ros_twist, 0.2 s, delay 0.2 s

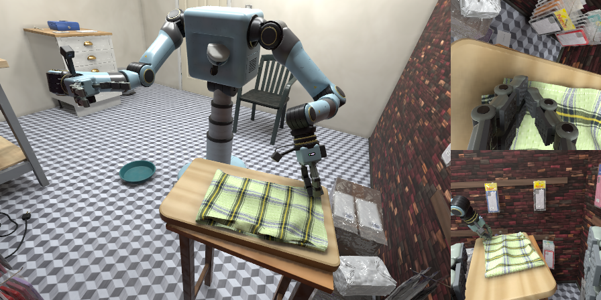R 654 20 981, 0 100 9, 100 0 -1, 104. L 453 579 749, 31 48 -82, 79 35 50, 0. Camera 996 544 1174, -75 -38 -54, -49 87 7

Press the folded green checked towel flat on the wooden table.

right_twist: {linear: {x: 0.000, y: 0.000, z: 0.000}, angular: {x: 0.00, y: 0.00, z: 0.00}}
right_gripper: {position: 0.104}
left_twist: {linear: {x: -0.022, y: -0.040, z: 0.000}, angular: {x: 0.00, y: 0.00, z: 0.00}}
left_gripper: {position: 0.000}
